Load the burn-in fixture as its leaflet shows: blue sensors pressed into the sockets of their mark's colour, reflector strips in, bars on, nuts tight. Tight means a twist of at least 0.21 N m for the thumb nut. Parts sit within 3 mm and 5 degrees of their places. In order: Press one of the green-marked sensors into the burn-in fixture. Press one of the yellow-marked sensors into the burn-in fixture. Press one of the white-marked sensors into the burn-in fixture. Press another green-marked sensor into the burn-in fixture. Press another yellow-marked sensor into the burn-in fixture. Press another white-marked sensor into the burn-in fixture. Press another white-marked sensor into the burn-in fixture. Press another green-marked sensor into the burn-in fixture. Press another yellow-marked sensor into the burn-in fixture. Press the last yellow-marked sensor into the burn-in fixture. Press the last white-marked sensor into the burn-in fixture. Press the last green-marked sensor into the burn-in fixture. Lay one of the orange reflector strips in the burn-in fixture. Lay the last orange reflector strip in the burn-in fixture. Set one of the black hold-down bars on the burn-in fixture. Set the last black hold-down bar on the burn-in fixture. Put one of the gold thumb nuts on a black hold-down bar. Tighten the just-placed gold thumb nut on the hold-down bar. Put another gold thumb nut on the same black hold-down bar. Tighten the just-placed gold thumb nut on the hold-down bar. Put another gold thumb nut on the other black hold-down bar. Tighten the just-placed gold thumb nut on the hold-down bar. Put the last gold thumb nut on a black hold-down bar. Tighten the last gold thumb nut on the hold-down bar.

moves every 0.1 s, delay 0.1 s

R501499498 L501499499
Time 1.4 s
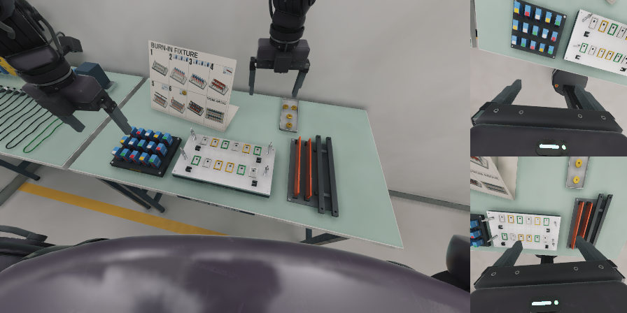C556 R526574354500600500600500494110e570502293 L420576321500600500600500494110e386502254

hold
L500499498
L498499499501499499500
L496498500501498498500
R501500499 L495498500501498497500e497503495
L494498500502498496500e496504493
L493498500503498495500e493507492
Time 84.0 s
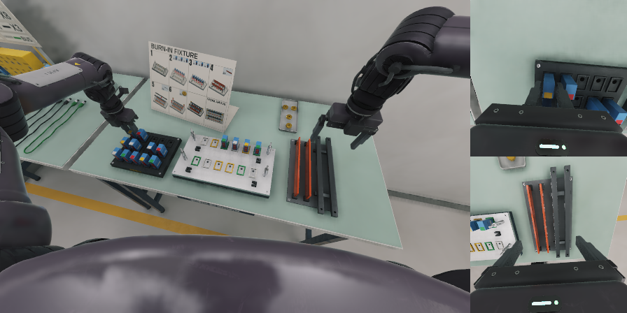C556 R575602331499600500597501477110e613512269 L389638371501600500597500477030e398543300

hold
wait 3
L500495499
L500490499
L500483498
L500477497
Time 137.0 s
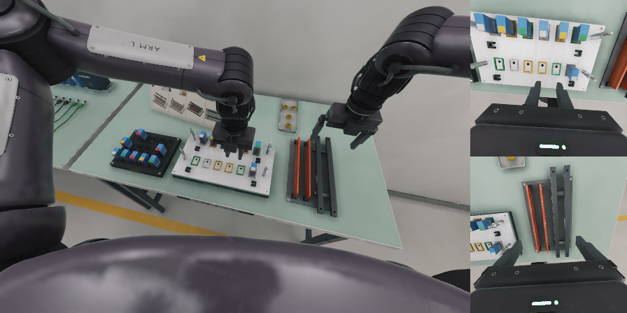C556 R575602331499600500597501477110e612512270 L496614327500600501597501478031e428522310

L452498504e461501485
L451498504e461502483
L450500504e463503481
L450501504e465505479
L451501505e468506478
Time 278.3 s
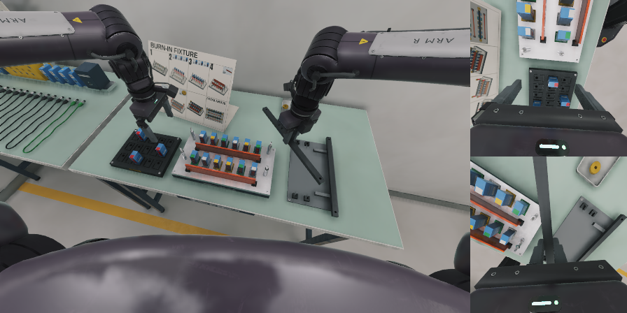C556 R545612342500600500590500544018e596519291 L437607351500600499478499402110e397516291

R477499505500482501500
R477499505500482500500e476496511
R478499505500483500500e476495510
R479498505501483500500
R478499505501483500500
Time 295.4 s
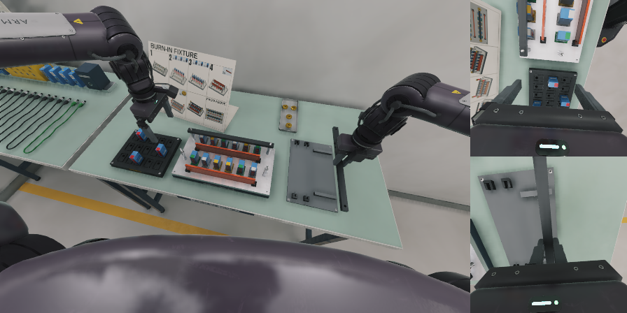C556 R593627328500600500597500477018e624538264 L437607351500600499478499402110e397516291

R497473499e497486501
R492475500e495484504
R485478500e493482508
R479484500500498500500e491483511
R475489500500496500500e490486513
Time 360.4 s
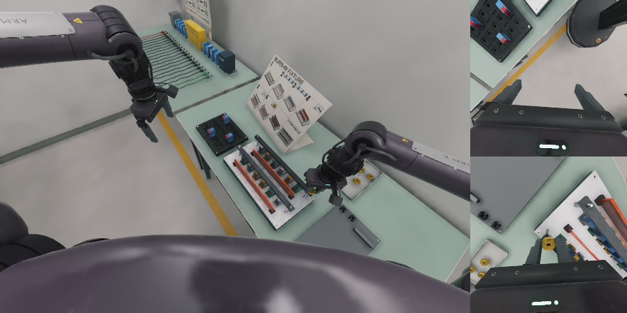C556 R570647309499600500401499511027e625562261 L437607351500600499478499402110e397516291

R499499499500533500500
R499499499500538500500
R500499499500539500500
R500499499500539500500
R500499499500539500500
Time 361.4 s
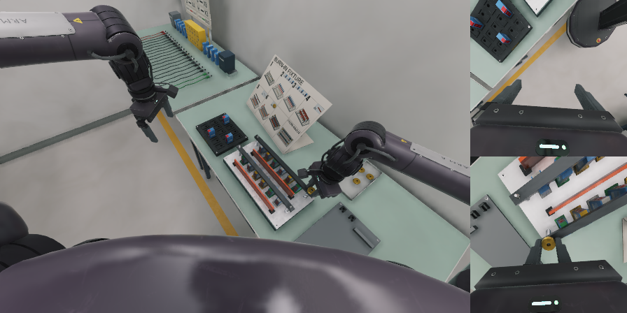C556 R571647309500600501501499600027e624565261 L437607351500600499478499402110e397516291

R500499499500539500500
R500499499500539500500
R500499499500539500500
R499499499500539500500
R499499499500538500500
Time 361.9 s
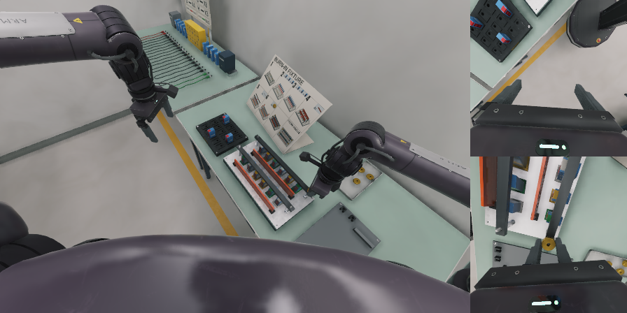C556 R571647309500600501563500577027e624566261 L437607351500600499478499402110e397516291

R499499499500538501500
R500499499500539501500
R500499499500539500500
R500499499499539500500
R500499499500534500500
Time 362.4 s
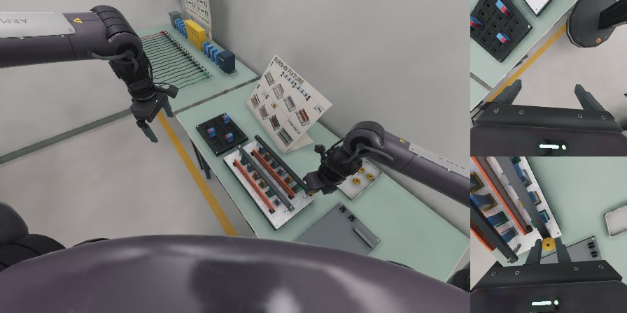C556 R571647309500600500599500514027e624566261 L437607351500600499478499402110e397516291

R499499499500519500500
hold
hold
R500499499500500500515
hold
hold
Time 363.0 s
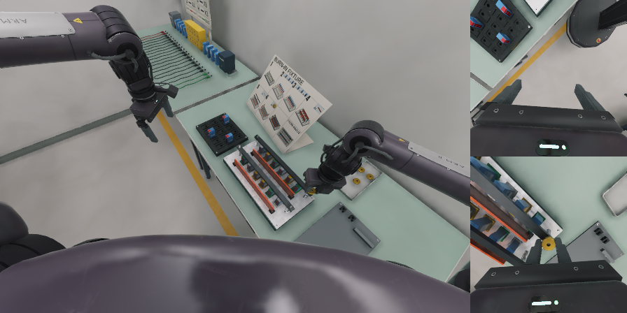C556 R571647309500600500599500489027e624565262 L437607351500600499478499402110e397516291

hold
hold
hold
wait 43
R499500499500508500500e500495504
R499500499500516500500e500490506
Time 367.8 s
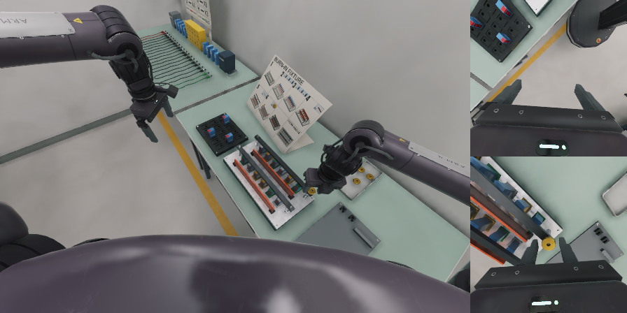C556 R571647309500600500599500490042e624565262 L437607351500600499478499402110e397516291

R500499499500519500500e500490505
R500499499500519500500e500491505
R500499499500519500500e500491505
R500499499500517500500e500491505
R500499499500510500500e499494504
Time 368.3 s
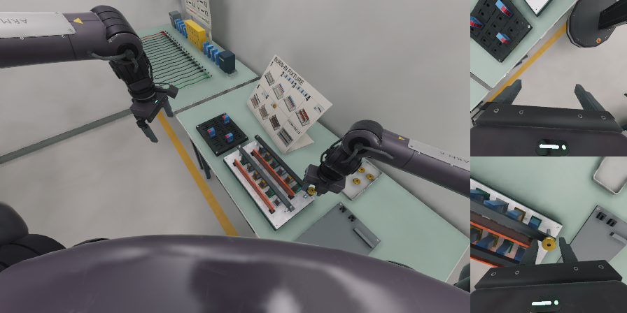C556 R571647309500600500590500457042e624560264 L437607351500600499478499402110e397516291

hold
hold
R500500498500500500500
R499499499500500500496
R499499499
hold
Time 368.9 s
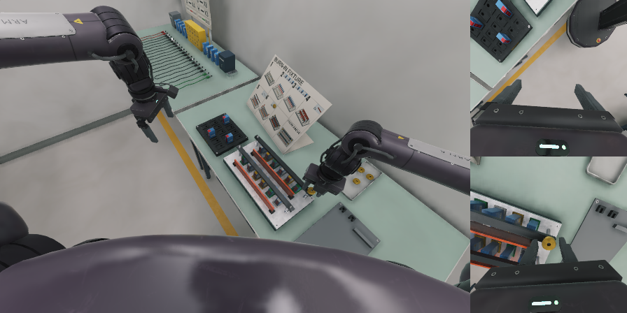C556 R570647309500600499586500449042e624559264 L437607351500600499478499402110e397517291

hold
hold
R500499499500500500496
hold
R500500499501500500496
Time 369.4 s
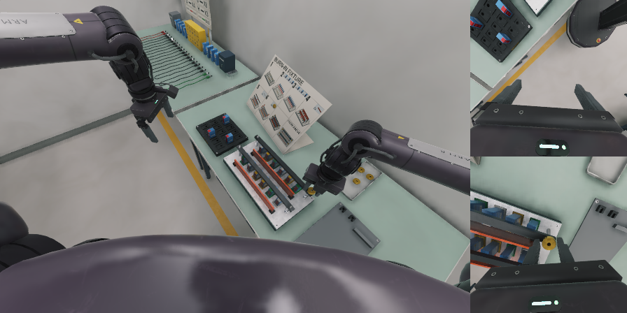C556 R571647309500600499586500449034e624559264 L437607351500600499478499402110e397517291

R500500499
R500499499500500500496
R500499499
R499499499500500500496
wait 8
R500499499
hold
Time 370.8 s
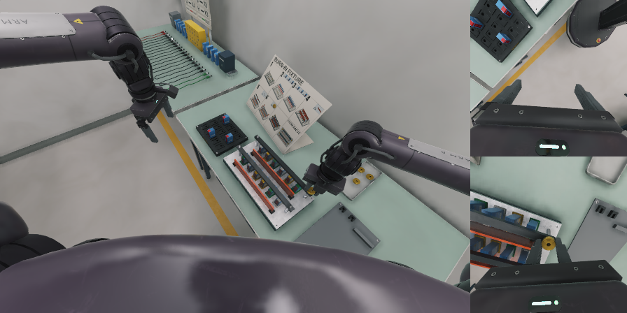C556 R571647309500600500586500449027e624559264 L437607351500600499478499402110e397517291

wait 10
R500499499500502500500
R500499499500505500500
R499499499500507500500
R500499500500507500500
R501500500500504500500
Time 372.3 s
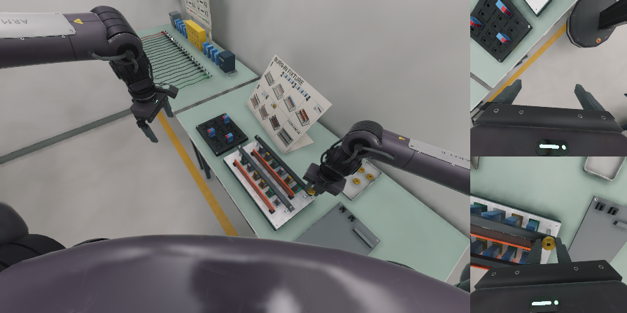C556 R571647309500600500582500443027e624559264 L437607351500600499478499402110e397517291

hold
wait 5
R500500499500500500500
hold
hold
hold
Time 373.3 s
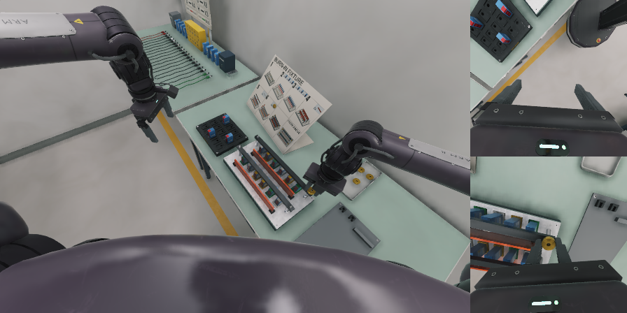C556 R571647309499600499580500440027e625559264 L437607352500600499478499402110e397517292

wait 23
R500499499500500500515
hold
hold
hold
hold
hold
hold
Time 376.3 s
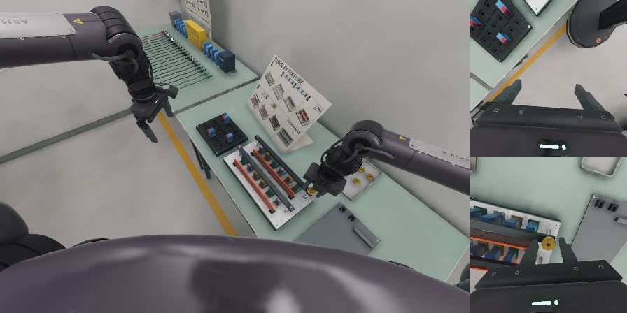C556 R571647309499600499580500441042e625559264 L437607351500600499478499402110e397517291

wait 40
R499500499e498517496
R500500499500501500500e498524493
Re499514496
hold
R500499500
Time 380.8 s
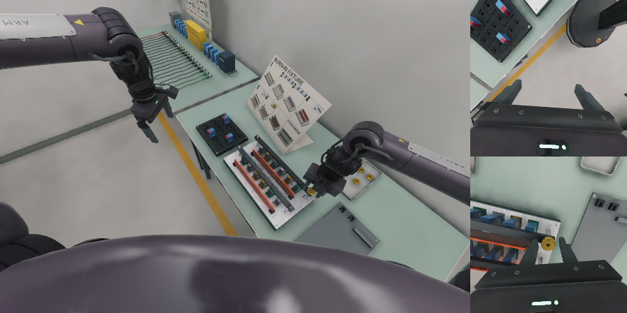C556 R571648309499600499580500440042e624565262 L437608351500600499478499402110e397517292

hold
hold
R500499499500500500496
hold
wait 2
R500500499501500500496
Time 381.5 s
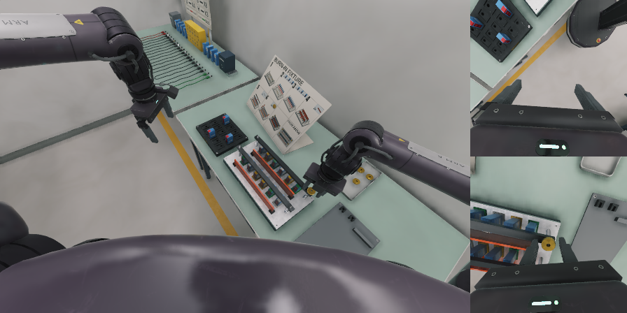C556 R571648309499600499580500440039e624565262 L437608351500600499478499402110e397517291

hold
R500499498500500500496
hold
R499499499500500500496
hold
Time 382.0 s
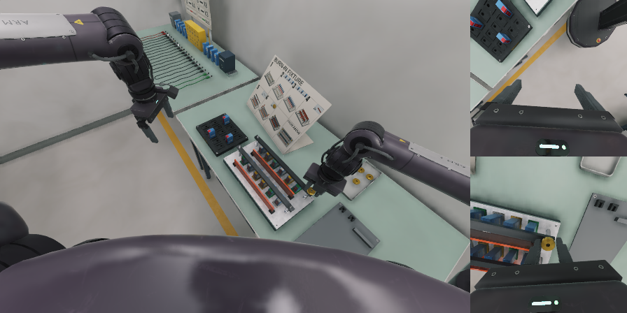C556 R571648309499600500580501440028e624565262 L437608351500600499478499402110e397517291

R500500499500500500496
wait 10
R500499499
hold
hold
hold
hold
hold
hold
hold
hold
R501500499500501500500
hold
R501500499500501500500
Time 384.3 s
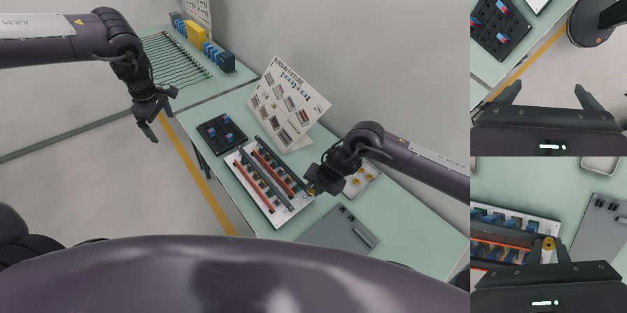C556 R571648309499600499579500439027e624565262 L437608351500600499478499402110e397517291

hold
hold
R501500499500500500515
hold
hold
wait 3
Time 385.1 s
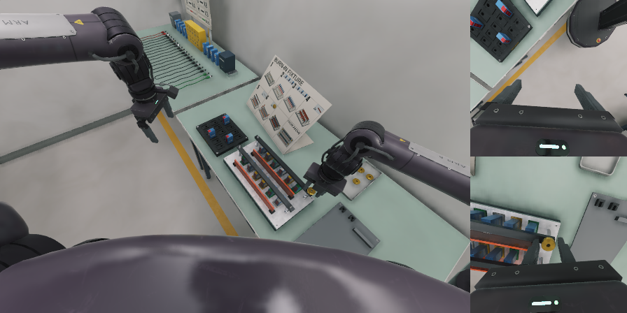C556 R571648309499600499579500439042e624565262 L437608351500600499478499402110e397517292

hold
hold
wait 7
R498498499501495499497
R497497498502489499500e499497505
R498498498501484499507e501491505
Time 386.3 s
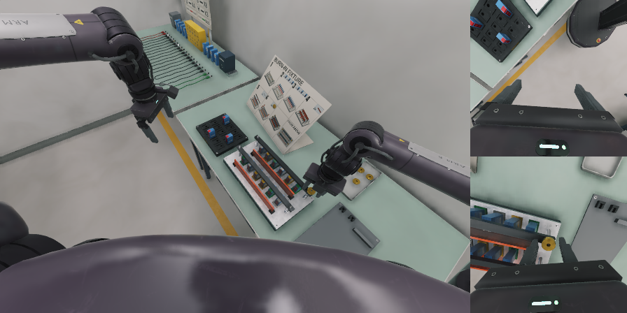C556 R571647309499600500582500443042e624565262 L437607351500600499478499402110e397517291

R500499499500481500500e500488506
R500499499500473500500e500484507
R500500499500464500500e500485507
R500499499500460500500e500491504
R500499498500459500500e500497502
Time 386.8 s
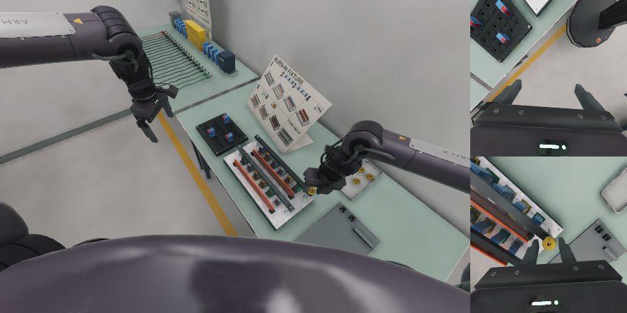C556 R571647309500600500600500492039e625557264 L437607351500600499478499402110e397516291

R500499498500459500500e499498502
R500500499500460500500e499499502
R500500499500460500500e499498503
R500500499500459500500
R499499499500459500500
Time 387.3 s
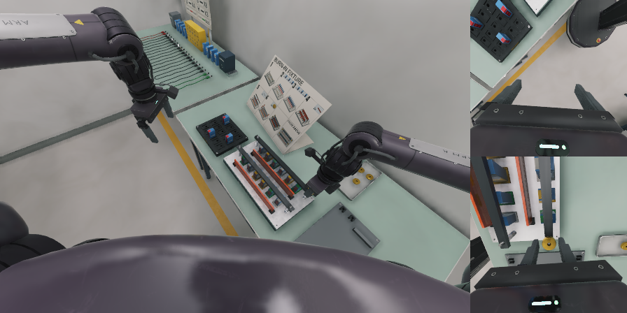C556 R571647309499600500576501565039e625556264 L437607351500600499478499402110e397517292

R499499499500459500500
R500499499500460500500
R500500499501460500500
R500500499501459500500
R500499498500459500500e499495504
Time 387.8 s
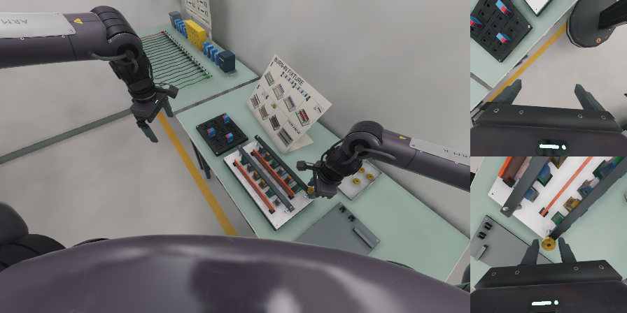C556 R570647309500600500508500600039e625556265 L437607351500600499478499402110e397517291

R500499499500459500500
R499499500500459500500
R499500499500460500500
R500500499500460500500
R500500499500459500500
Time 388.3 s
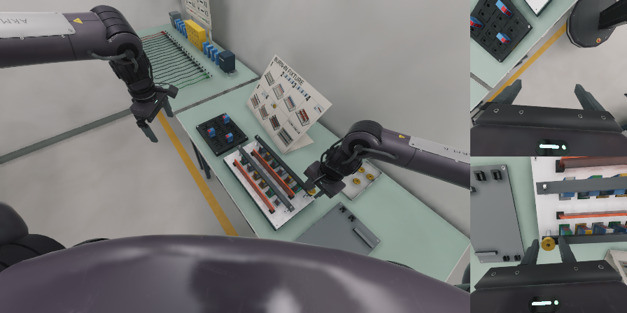C556 R570647309500600499435501576039e624554265 L437607351500600499478499402110e397516291

R500499498500459500500
R500499498500460500500e499496503
R500499499500460500500e499495504
R500500500501459500500
R499500499500459500500
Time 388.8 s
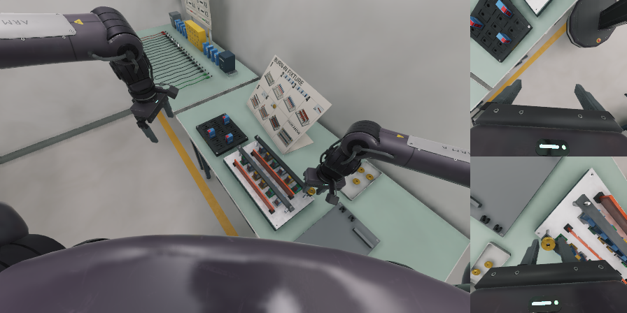C556 R570647309501600499400501508039e624553266 L437607351500600499478499402110e397516291

R500499499500459500500
R500499499500459500500
R500499499500460500500
R500499499500460500500e499496503
R500499499500459500500e499496503
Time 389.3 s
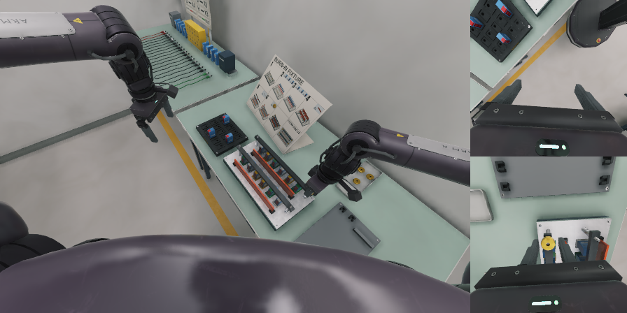C556 R570647309501600500424500435039e624552267 L437607351500600499478499402110e397517291

R500499499500459500500e499496503
R500500498500459500500
R500499499500461501500
R500499499500469500500
R500499499500479500500
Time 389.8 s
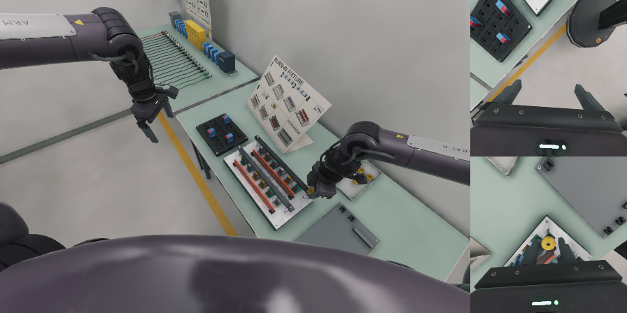C556 R570647309500600500489500401039e624551267 L437608351500600499478499402110e397517291

R499500499500489500500
hold
hold
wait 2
R501499499500500500497
hold
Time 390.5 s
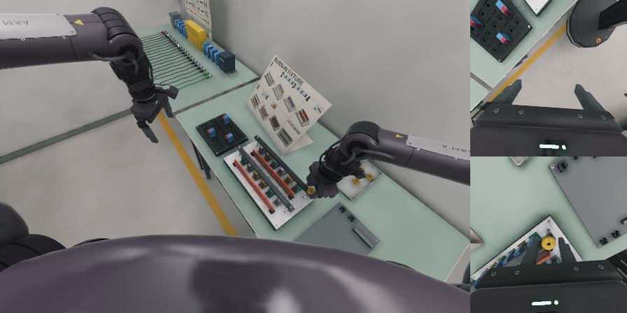C556 R570647309501600500504500400039e624551267 L437608351500600499478499402110e397517291

hold
hold
hold
R499500499500500500497
hold
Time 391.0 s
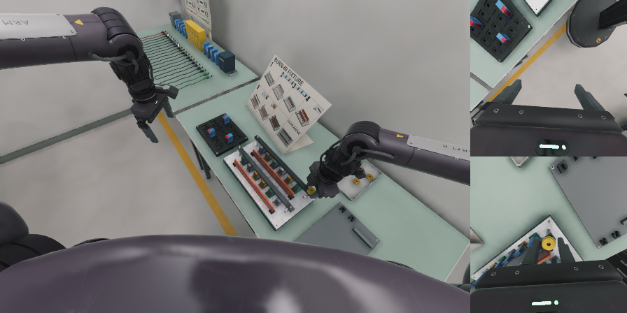C556 R570647309501600500504500400033e624551267 L437608351500600499478499402110e397517291

R500499499500500500497
R500499499
R500499499500500500497
hold
R500500499501500500497
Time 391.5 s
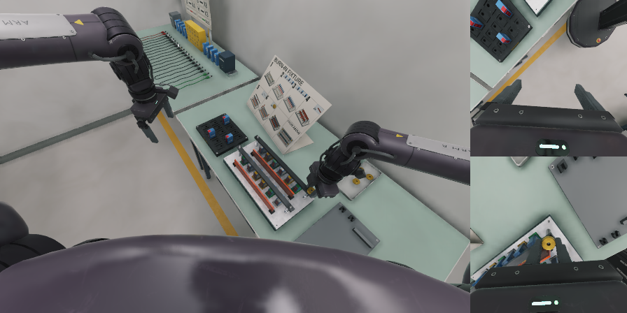C556 R570647309501600500504500400027e624551267 L437608351500600499478499402110e397517292

hold
R500500499500500500500
R500500499500501500500
R500500499500508500500
R500499499500517500500
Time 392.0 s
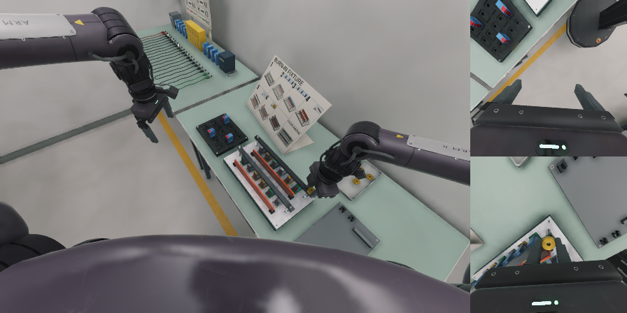C556 R570647309501600500501500400027e624551267 L437608351500600499478499402110e397517292

R500499499500528500500
R500499499500537500500
R500500499500541500500e499499503
R500500499500541500500
R500500499500541500500
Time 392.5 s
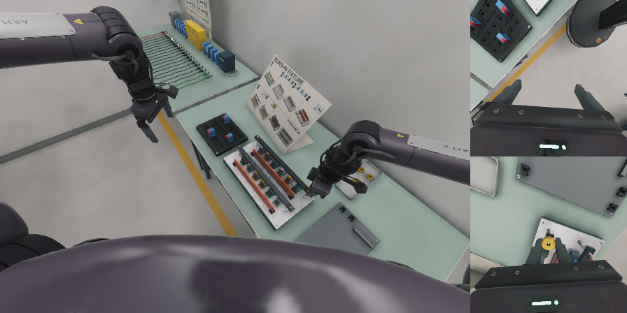C556 R570647309501600500442500418027e624551267 L437607351500600499478499402110e397516291

R500500498500541500500
R500500498500541500500
R500500498500541500500
R500500498500542500500
R500500498500542500500
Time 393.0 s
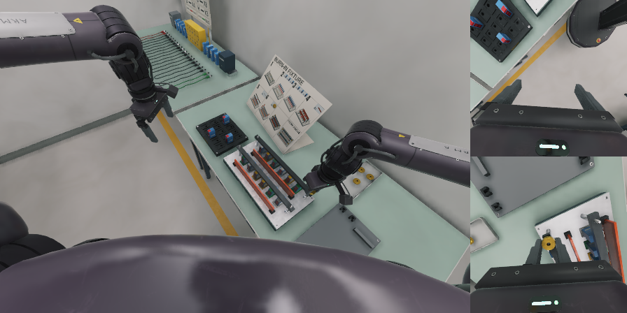C556 R570647309500600500401500484027e624552266 L437607351500600499478499402110e397516291

R499500498500541500500e499500502
R499499498500541500500
R499499498500541500500
R499499498500541500500
R499500498500541500500
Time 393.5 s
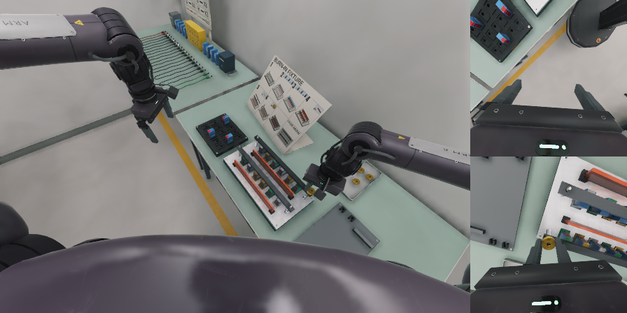C556 R571648309500600500419500559027e624554265 L437608351500600499478499402110e397517291

R499500498499541500500
R499500498499541500500
R499500498500541500500e499501502
R499500499500541500500e500499502
R499500499500541500500e499501503
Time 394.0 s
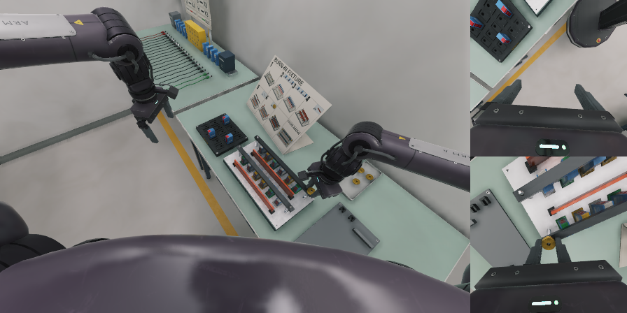C556 R571648309500600500485500599027e625555265 L437608351500600499478499402110e397517291

R499500499500542500500e500502501
R499500499500542500500e499502502
R499500499500541500500
R499500499500541500500
R499500499500541501500
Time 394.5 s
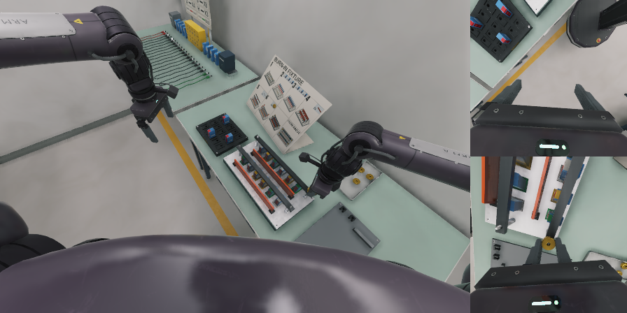C556 R571647309500600500561500580027e625556265 L437607351500600499478499402110e397517291

R499500499500541501500
R499500499500541500500
R499500499500542500500
R499500499500542500500e499500503
R499500499500540500500
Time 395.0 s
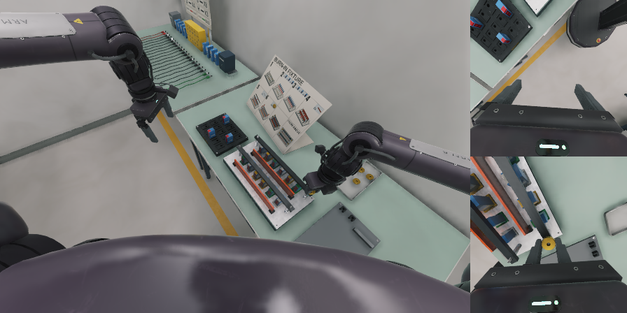C556 R571647309500600500599500512027e625557264 L437607351500600499478499402110e397517291

R499500499500531500500
R499499500500521500500
R499499500500511500500
hold
hold
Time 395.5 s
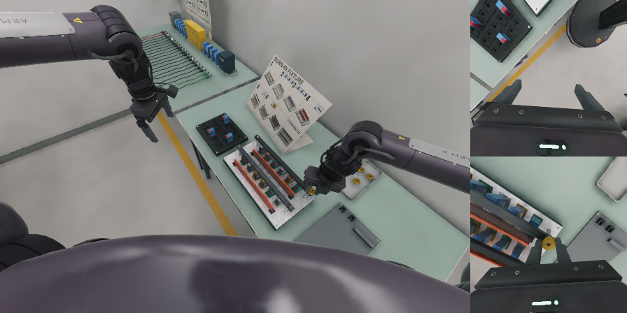C556 R571647309500600500595500469027e624557264 L437607351500600499478499402110e397516291

R499499500501500500510
hold
R499499500500500500500
hold
R500500499500499500500
R500500498500492500500
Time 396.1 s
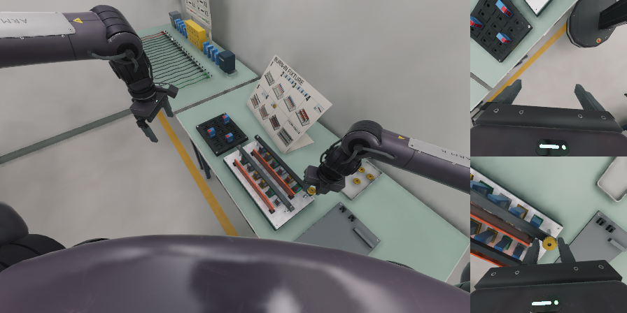C556 R570647309500600500595500469037e624557265 L437607351500600499478499402110e397516291

R501499498500483500500
R500499499500472500500
R500499499500463500500
R500499499500460500500
R500499499500459500500e500496502
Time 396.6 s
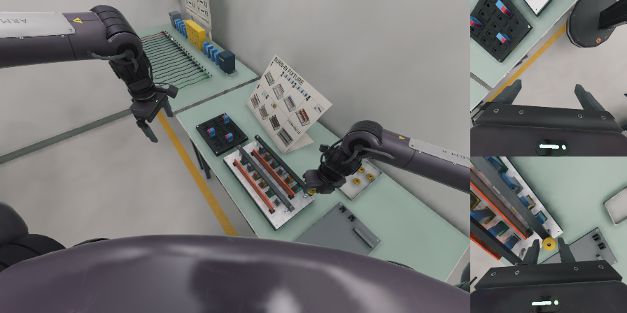C556 R571647309500600500600500510037e625557264 L437607351500600499478499402110e397516291

R500500499500459500500e499495504
R500499499500459500500
R500499498500458500500
R500499499500458500500
R500500499500459500500
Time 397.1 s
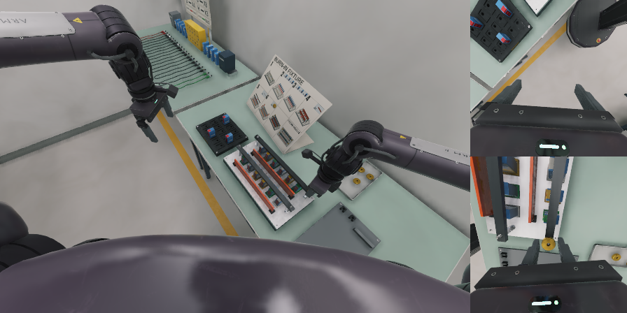C556 R571647309499600500563501578037e625555265 L437607351500600499478499402110e397516291

R500499499500459500500
R500499498500459500500
R500500498500459500500e499496503
R500500499500459500500e499495504
R499500499501459500500
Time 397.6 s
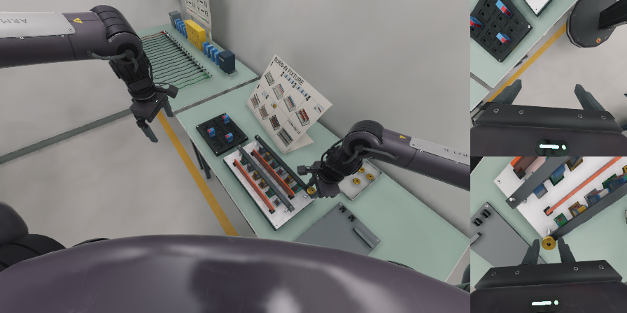C556 R571647309500600499488501599037e625555265 L437607351500600499478499402110e397517291

R499500498500459500500
R500499499500459500500
R500499499500459500500
R500499499500459500500
R499499499500458500500e499496504
